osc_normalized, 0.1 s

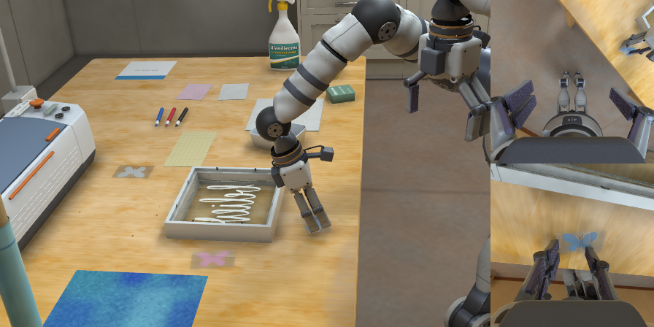R 403 -256 28, -28 20 -94, -58 -81 0, 46. L 343 -1 308, 0 0 -100, 0 -100 0, 120. Camera 1111 598 773, -47 -74 -48, -82 57 -8

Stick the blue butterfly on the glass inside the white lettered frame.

[-0.006, 0.014, -0.001, 0.053, 0.041, 0.018, 0.24, 0.000, 0.000, 0.000, 0.000, 0.000, 0.000, -1.00]
